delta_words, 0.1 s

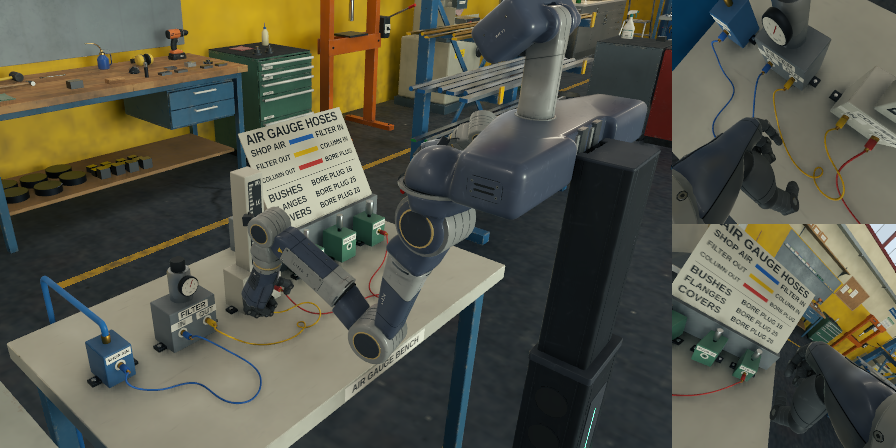R 259 579 1538, -16 97 20, -60 -25 76, 13, tips 18 27 106, 17 66 108, 6 44 74, -10 40 66, -22 39 60. L -129 741 1128, 43 78 45, 74 -59 33, 39, tips 14 -10 115, 15 -84 117, 6 -43 74, -10 -41 65, -21 -39 59. Base. Camera 850, 1 43 90, 100 -1 0

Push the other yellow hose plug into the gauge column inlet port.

R right 0 open 1i500500500m500500500r500500500l500500499 L right 9 up 15 near 25 tipnear 1 cw 9 tipleft 7 open 1t500501500i500500500m500500500r500500500l500500500 B500500500
